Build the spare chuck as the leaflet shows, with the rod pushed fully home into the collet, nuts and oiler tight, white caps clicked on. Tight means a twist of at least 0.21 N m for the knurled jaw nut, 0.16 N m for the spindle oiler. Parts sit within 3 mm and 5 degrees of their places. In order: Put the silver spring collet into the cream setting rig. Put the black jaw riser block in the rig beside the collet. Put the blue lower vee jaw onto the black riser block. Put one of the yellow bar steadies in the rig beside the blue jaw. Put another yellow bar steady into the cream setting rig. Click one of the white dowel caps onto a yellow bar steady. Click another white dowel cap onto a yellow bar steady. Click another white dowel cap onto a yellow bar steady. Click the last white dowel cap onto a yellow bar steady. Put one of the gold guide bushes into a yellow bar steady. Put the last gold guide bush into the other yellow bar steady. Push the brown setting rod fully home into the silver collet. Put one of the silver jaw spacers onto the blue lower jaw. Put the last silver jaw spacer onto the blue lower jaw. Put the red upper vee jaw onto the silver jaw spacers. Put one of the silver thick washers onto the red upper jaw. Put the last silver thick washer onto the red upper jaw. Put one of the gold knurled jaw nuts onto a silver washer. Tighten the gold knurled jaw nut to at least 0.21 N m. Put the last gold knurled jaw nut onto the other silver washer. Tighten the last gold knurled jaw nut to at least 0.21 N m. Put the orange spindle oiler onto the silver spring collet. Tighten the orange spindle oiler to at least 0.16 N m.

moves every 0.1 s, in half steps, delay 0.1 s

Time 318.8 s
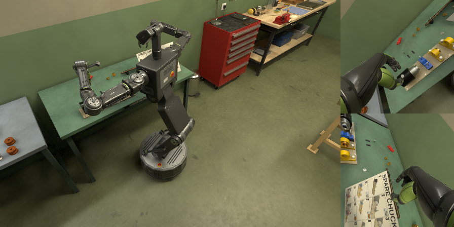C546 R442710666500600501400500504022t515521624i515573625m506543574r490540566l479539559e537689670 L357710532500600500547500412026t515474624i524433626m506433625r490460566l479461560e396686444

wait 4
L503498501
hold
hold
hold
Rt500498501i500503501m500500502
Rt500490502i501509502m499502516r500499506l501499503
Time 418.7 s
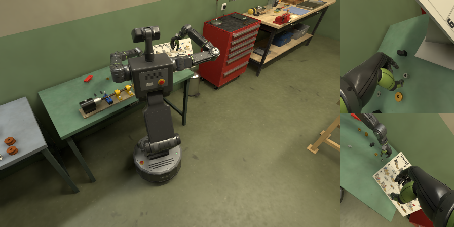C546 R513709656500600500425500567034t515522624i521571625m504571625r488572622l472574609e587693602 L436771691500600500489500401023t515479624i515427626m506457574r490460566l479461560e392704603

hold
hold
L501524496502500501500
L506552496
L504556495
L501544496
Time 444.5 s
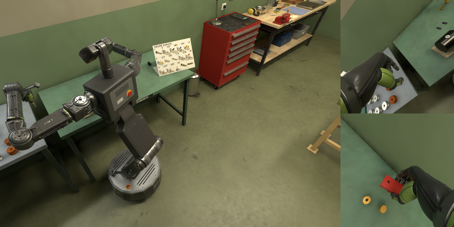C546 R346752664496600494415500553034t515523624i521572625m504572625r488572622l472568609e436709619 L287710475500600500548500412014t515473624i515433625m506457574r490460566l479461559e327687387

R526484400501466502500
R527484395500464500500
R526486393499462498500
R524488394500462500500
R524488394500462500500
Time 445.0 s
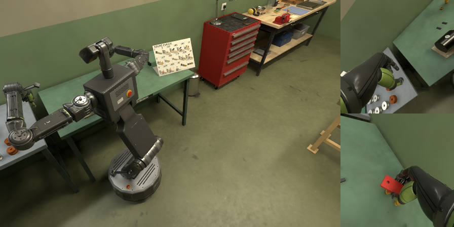C546 R352750638498600494403500524034t515523624i521572625m504572625r488572622l472568609e451706618 L288710474500600500548500412014t515473624i515433625m506457574r490460566l479461559e327687387

R527490395499462498500
R527494395497462499500
R525496396498464501500
R524498394500464500500
R524500394500462500500
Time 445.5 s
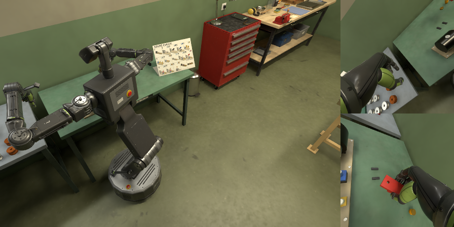C546 R359750610500600494401500490034t515523624i521572625m504572625r488572622l472568609e458703617 L287710474500600500548500412014t515473624i515433625m506457574r490460566l479461559e327687387

R524502394499462498500
R525504396499462498500e494504501
R524506397500462500500e488506503
R524506397498464501500
R525506398497466499500
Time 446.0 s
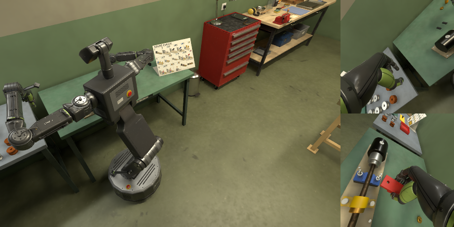C546 R365752581503600495411500455034t515523624i521572625m504572625r488572622l472568609e456705617 L287710474500600500548500412014t515473624i515433625m506457574r490460566l479461559e327687387

R522504414500470500500
R516502434500476500500
R509500464500486500500
R505498490
hold
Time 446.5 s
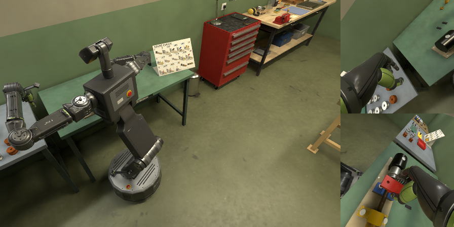C546 R369753564504600495422500437034t515523624i521572625m504572625r488572622l472568609e451710617 L287710474500600500548500412014t515473624i515433625m506457574r490460566l479461559e327687387

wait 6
R502496499
hold
hold
hold
R503500498499498498500
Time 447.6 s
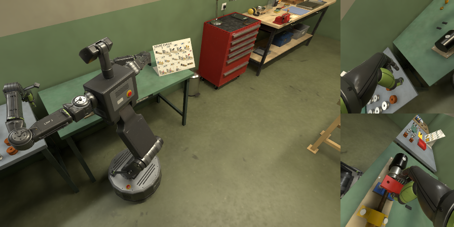C546 R369754564504600495422500437034t515523624i521572625m504572625r488572622l472568609e451710617 L287710474500600500548500412014t515473624i515433625m506457574r490460566l479461559e327687387

R504504495496496498500t502530490m500490498
R502506496
R502504496499498498500
R503504498
R502506499
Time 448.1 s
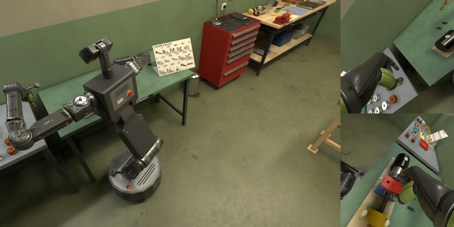C546 R370756563506600493424501436034t515523624i521572625m504572626r488572622l472568609e450711617 L287710474500600500548500412014t515473624i515433625m506457574r490460566l479461559e327687387

R502506499
R502506499
R502506499
R502506499
R502506499
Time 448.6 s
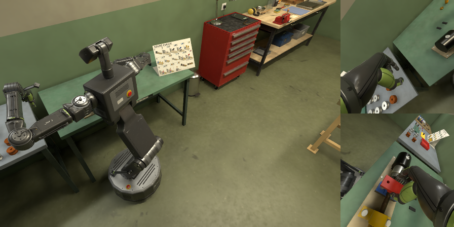C546 R370759563506600493424501436034t515523624i521572625m504572626r488572622l472568609e451712617 L287710474500600500548500412014t515473624i515433625m506457574r490460566l479461559e327687387

R502506499
R502506499
R502506499
R502506499
R502506499
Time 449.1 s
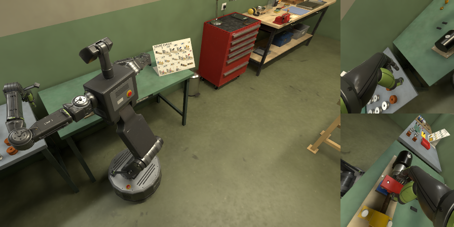C546 R370762563506600493424501436034t515523624i521572625m504572626r488572622l472568609e451713617 L287710474500600500548500412014t515473624i515433625m506457574r490460566l479461559e327687387

R500506500
R500506500
R502506499
R502506499
R502506499
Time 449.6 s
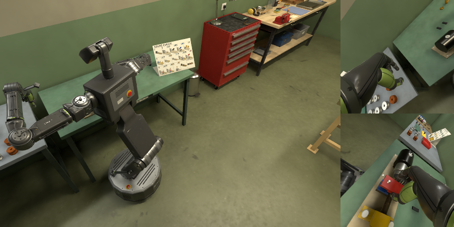C546 R370765563506600493424500436034t515523624i521572625m504572626r488572622l472568609e451714616 L287710474500600500548500412014t515473624i515433625m506457574r490460566l479461559e327687387

R502506499
hold
R502494499
hold
hold
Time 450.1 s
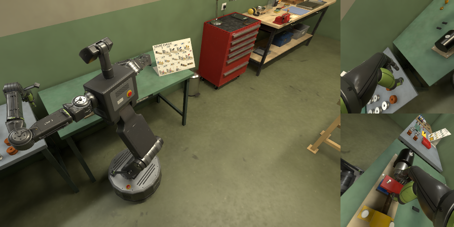C546 R370765563506600493424500436034t515522624i521571625m504571626r488571622l472568609e451714616 L287710474500600500548500412014t515473624i515433625m506457574r490460566l479461559e327687387

hold
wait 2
R502502499t501519495i499490498m500494498r500498499
R503502501t500503500i500498500m500499500r500499500
R503502501t500499500i500502500m500502500r500502500l500502500
R503498501t500497500i500504500m500504500r500504500l500504500
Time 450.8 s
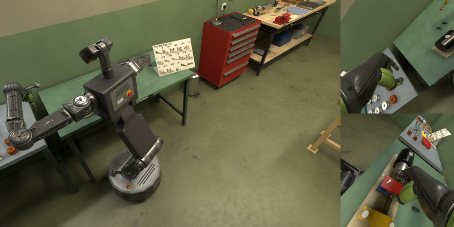C546 R370765563506600493424500436036t515521625i521572625m504572626r488572621l472568609e451714616 L287710474500600500548500412014t515473624i515433625m506457574r490460566l479461559e327687387

R503480501t500493500i500507500m500507500r500507500l500511500
R502460499i500507500r500505500l500510500
R502454499t500497500i500502500m500502500l500507500
R502458499i500499500r499501500
R502474499t500501500m500499499
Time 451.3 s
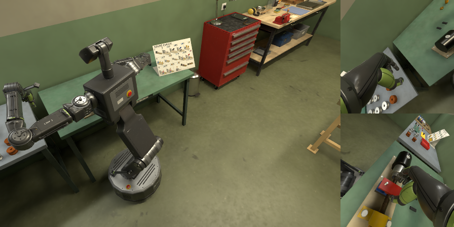C546 R369758563506600494423501436049t515514625i521579625m504579626r488578621l472580609e450712617 L287710474500600500548500412014t515473624i515433625m506457574r490460566l479461559e327687387

Rt500501500
hold
hold
Ri500501500m500499500
Rt500494501i499508501m500491497r500494498l501499500
Rt500484501i497516501m501475480r501475487l503484497
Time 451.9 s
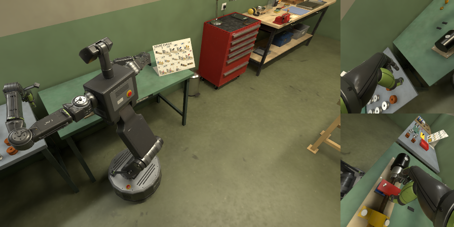C546 R369756563506600493423501436049t515514625i521581626m504575624r487577621l472580609e450711617 L287710474500600500548500412014t515473624i515433625m506457574r490460566l479461559e327687387

Rt500477499i495522499m502469461r502464467l506465483
Rt500480497i495519497m502479458r503471454l506462462
Rm501492473r501489463l503479458
Rm500499489r501499480l501495473
Rt500498500m500500496l500501488
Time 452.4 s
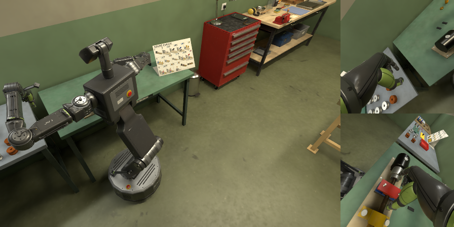C546 R369756563506600493423501436071t515488623i515606624m506544576r490540568l479539564e450711617 L287710474500600500548500412014t515473624i515433625m506457574r490460566l479461559e327687387

hold
R506500506t500513502i500488502r500500499l500500497
R518502526501500502500t500516501i500482499r500500499
R531506551i500485496
R544510572502500503500t500508496i500487486
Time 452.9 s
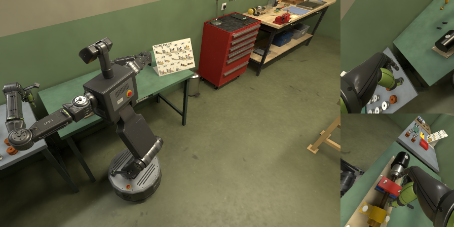C546 R373757569506600494424500436048t515503624i515588623m506544574r490540566l478539560e457707617 L287710474500600500548500412014t515473624i515433625m506457574r490460566l479461559e327687387

R550512582t501510489i501489485
R549514585504500502500t501511484i501490489
R546516584504502502500t501509486i501497495
R548520583t500507493i500498499
R548522583502500503500t500503498i501497500
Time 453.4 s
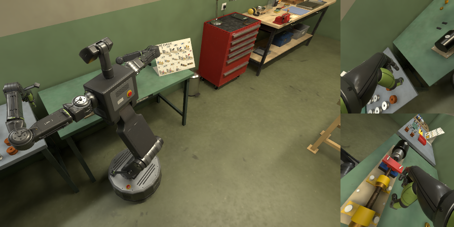C546 R386761592503600496423500436027t516518607i516575607m506544574r490540566l478539560e472692612 L287710474500600500548500412014t515473624i515433625m506457574r490460566l479461559e327687387

R548526583504500502500t500501499i500499500
R547528581504500502500t500504499i500496499m500500498r500500499l501500499
R546532580t500502500i500499500m500499500r499500500l501500500
R545534578504500502500t500503499i501496499m500500499r500500499l500500499
R544536576t500499500i500500501m500500501r500500501l500500501
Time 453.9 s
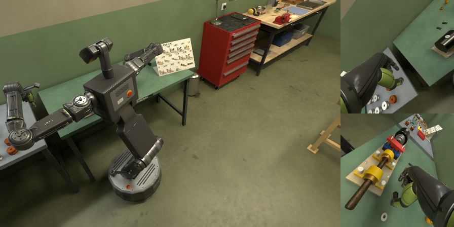C546 R399771617500600499422499437020t516522606i517571607m506544574r490540566l479539559e475687610 L287710474500600500548500412014t515473624i515433625m506457574r490460566l479461559e327687387

R543534575503500501500t500501500i500498500m500500499r500500499l500500499
R535528561503500501500t500499500i499502500m500500501r500500501l500500501
R527520544503502501500
R514510522i500502500
hold
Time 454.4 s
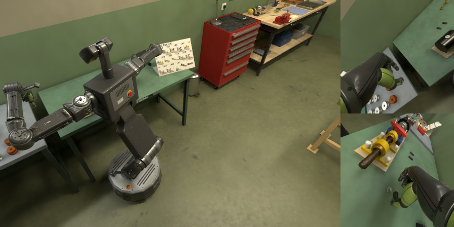C546 R406777629500600500422499438022t516521606i517572607m506544574r490540567l478539560e474689611 L288710475500600500548500412014t515473624i515433625m506457574r490460566l479461559e327687387

Rl501500499
hold
R502496499
hold
hold
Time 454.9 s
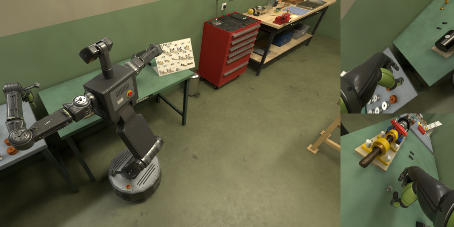C546 R406777629500600500422500438022t516521606i517573607m506544574r490540567l479539559e474689611 L287710474500600500548500412014t515473624i515433625m506457574r490460566l479461559e327687387

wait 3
R499498498
hold
hold
R501502497
R500524496
R500546496
R501550497
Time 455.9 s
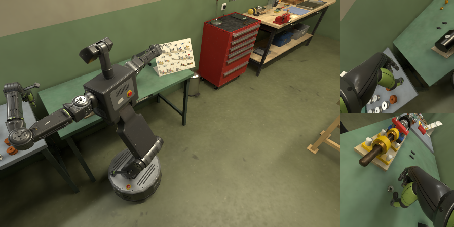C546 R406784629500600500422500437022t516521606i517573607m506544574r490540567l479539559e473692612 L288710474500600500548500412014t515473624i515433625m506457574r490460566l479461559e327687387

R501540497
R501522497
hold
hold
hold
R502500499
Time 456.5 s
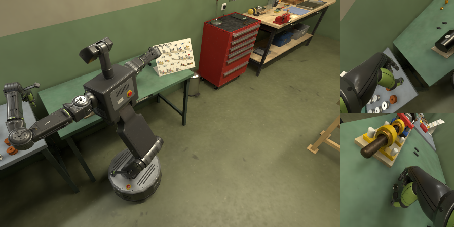C546 R406788628500600500422500437022t516521606i517573607m506544574r490540567l479539559e471696613 L287710474500600500548500412014t515473624i515433625m506457574r490460566l479461559e327687387

R500502500500498500500
R500504500
R500506500
R502506499
R502498499
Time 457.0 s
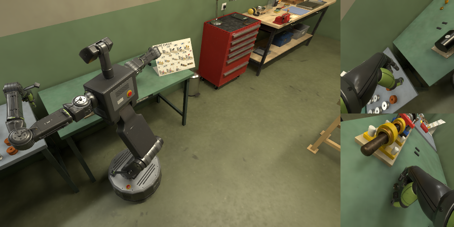C546 R406789629500600500422500437022t516521606i517572607m506544574r490540567l479539559e471697613 L287710474500600500548500412014t515473624i515433625m506457574r490460566l479461559e327687387

Rt500501501
hold
Ri499500501
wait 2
Ri500499501
R502500499t501505500i501495501
Ri501495500
Ri501495500
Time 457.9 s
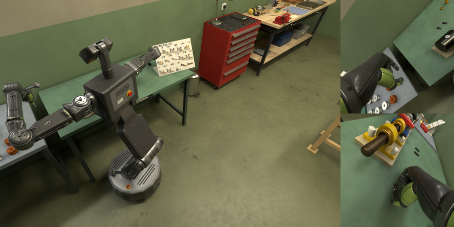C546 R406789628500600500422500437016t517525607i517568608m506544574r490540567l479539559e471697613 L287710474500600500548500412014t515473624i515433625m506457574r490460566l479461559e327687387

Ri500495500
Rt500501500i500495500
Rt500502500i500495500
R502498499t500503500i500495500
R500480496i500500501
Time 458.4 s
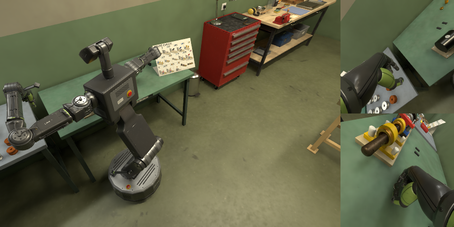C546 R406789628500600500423500437010t517528607i518562608m506544574r490540567l479539559e471696613 L287710474500600500548500412014t515473624i515433625m506457574r490460566l479461559e327687387

R498450492t500501499i500498499m500500499r500500499
R483436475t501503498i501496497m500500497r500500497l500500498
R465442446l500500497
R451450427t500504498i501495498m500500497r500500497
R445454421m500500497r500500497l501501497
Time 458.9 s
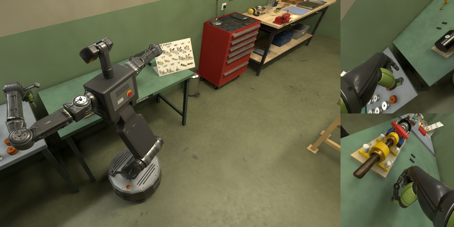C546 R399775618500600500423500437009t518529607i518563608m506544571r490540563l479539557e474689611 L288710474500600500548500412014t515473624i515433625m506457574r490460566l479461559e327687387

R445458421m500500497r500500497
R445462421m500500497r500500497l500501498
R444464419500502500500
R443468418m500500497r500501498l500501498
R444472415
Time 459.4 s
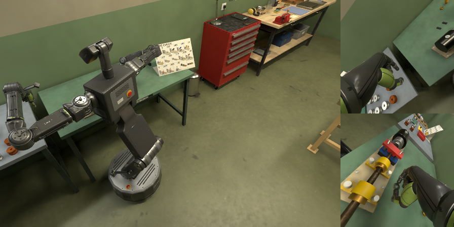C546 R383766597500600501422501437009t518529607i518563608m506544567r490540560l479540554e471694613 L287710474500600500548500412014t515473624i515433625m506457574r490460566l479461559e327687387

R444476415
R442480416m500501499r499501499
R442482416
R450484425
R461486440
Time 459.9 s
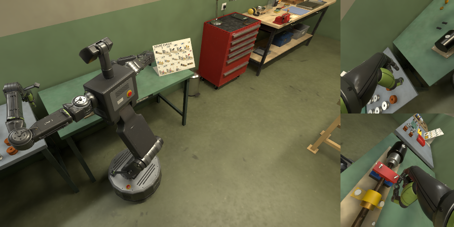C546 R367761574500600501422500437009t518529607i518563608m506545565r490541558l479541553e455711616 L287710474500600500548500412014t515473624i515433625m506457574r490460566l479461559e327687387

R476490461
R492496484
R501498497
hold
hold
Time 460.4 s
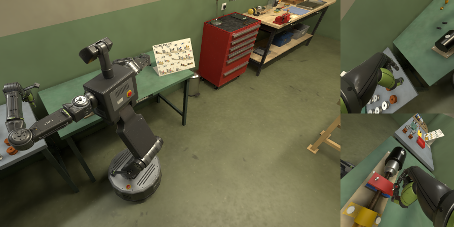C546 R364759569500600500422500437009t518529607i518563608m506545565r490541558l479541553e449715616 L287710474500600500548500412014t515473624i515433625m506457574r490460566l479461559e327687387

hold
hold
hold
R504500500
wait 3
R501500502
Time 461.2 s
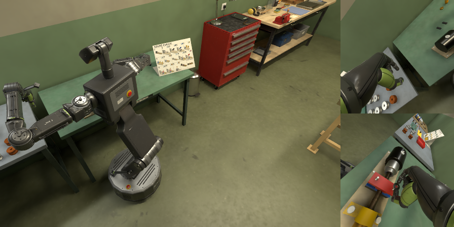C546 R364760569500600500422500437009t518529607i518563608m506545565r490541558l479541553e450714616 L287710474500600500548500412014t515473624i515433625m506457574r490460566l479461559e327687387

R502502503
R503506505
R501506506
R502506503
R503508501
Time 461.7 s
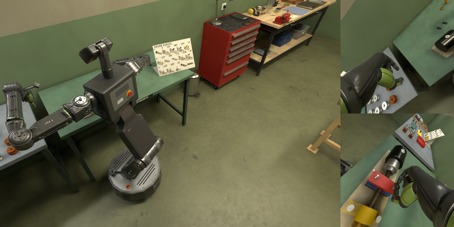C546 R364762570500600500422500437009t518529607i518563608m506545565r490541558l479541553e450715616 L287710474500600500548500412014t515473624i515433625m506457574r490460566l479461559e327687387

R501508502
R502498499
hold
hold
R503498501
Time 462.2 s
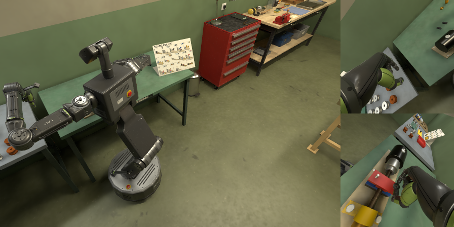C546 R364762570500600500422500437009t518529607i518563608m506545565r490541558l479541553e450715616 L287710474500600500548500412014t515473624i515433625m506457574r490460566l479461559e327687387

hold
Rt499502499i501493497r500501499
hold
hold
R501500502
R499502503
